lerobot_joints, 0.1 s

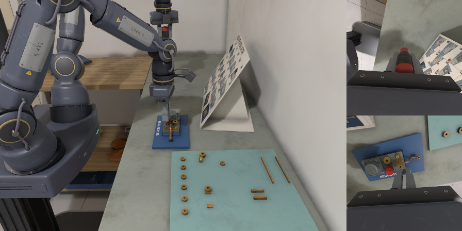R joints -39 42 -11 94 -13 55 47, 441 3 938, 0 -1 -100, -15 -99 1, 8. L joints 13 11 1 82 -20 83 96, 429 386 1102, 1 0 -100, 96 28 1, 29. Torso joints 505. Base. Camera 498 -761 1350, -4 88 -47, 100 2 -4
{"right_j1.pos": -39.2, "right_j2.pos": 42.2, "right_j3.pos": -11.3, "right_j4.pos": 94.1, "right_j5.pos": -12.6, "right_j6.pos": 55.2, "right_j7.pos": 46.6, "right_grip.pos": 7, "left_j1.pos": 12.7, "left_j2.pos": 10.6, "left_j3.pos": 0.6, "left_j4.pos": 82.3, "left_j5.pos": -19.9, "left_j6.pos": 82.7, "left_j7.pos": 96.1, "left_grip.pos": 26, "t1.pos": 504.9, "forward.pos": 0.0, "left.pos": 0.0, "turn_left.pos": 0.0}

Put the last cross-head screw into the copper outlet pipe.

{"right_j1.pos": -39.7, "right_j2.pos": 45.3, "right_j3.pos": -11.1, "right_j4.pos": 94.2, "right_j5.pos": -12.3, "right_j6.pos": 52.1, "right_j7.pos": 48.2, "right_grip.pos": 0, "left_j1.pos": 12.7, "left_j2.pos": 10.6, "left_j3.pos": 0.7, "left_j4.pos": 82.3, "left_j5.pos": -19.9, "left_j6.pos": 82.8, "left_j7.pos": 96.1, "left_grip.pos": 1, "t1.pos": 504.9, "forward.pos": 0.0, "left.pos": 0.0, "turn_left.pos": 0.0}
